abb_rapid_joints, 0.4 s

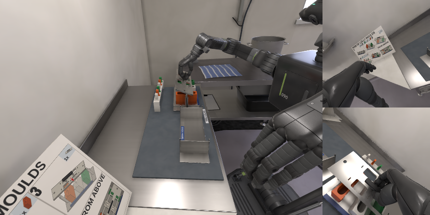R joints 120 79 -96 114 81 -74 39, 462 -364 156, 1 4 -100, 100 -3 1, 1, tips 14 39 123, 21 58 125, 4 52 124, -12 54 121, -28 54 110. L joints 114 64 -66 92 83 -99 26, 480 378 302, 0 0 -100, -100 0 0, 96, tips 15 12 123, 21 -106 124, 4 -106 125, -13 -107 122, -28 -104 102. Torso joints 255. Base. Camera 680 531 534, -5 -84 -54, -99 11 -8
T_ROB_R: MoveAbsJ [119.8,78.7,-96.3,113.9,80.7,-74.0,39.1], vmax, fine, tool0;
T_ROB_R: g_MoveTo 1.3;
T_ROB_R: Set_thumb [13.8,38.6,122.8];
T_ROB_R: Set_index [20.9,57.7,124.7];
T_ROB_R: Set_middle [4.5,52.2,123.9];
T_ROB_R: Set_ring [-12.3,54.0,121.0];
T_ROB_R: Set_little [-27.8,54.4,109.7];
T_ROB_L: MoveAbsJ [114.0,63.7,-65.6,92.2,82.7,-99.2,26.3], vmax, fine, tool0;
T_ROB_L: g_MoveTo 96.0;
T_ROB_L: Set_thumb [15.0,12.0,123.1];
T_ROB_L: Set_index [21.1,-105.6,124.2];
T_ROB_L: Set_middle [4.0,-106.2,125.3];
T_ROB_L: Set_ring [-12.6,-106.9,121.5];
T_ROB_L: Set_little [-28.1,-104.4,102.2];
Set_torso [254.9];
Set_base [0.0,0.0,0.0];

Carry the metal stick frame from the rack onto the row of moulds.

T_ROB_R: MoveAbsJ [119.7,80.0,-95.8,113.4,81.0,-73.8,37.3], vmax, fine, tool0;
T_ROB_R: g_MoveTo 0.0;
T_ROB_R: Set_thumb [14.5,54.3,116.8];
T_ROB_R: Set_index [20.4,47.0,120.8];
T_ROB_R: Set_middle [4.6,50.1,122.6];
T_ROB_R: Set_ring [-12.1,50.1,119.1];
T_ROB_R: Set_little [-27.7,54.6,109.7];
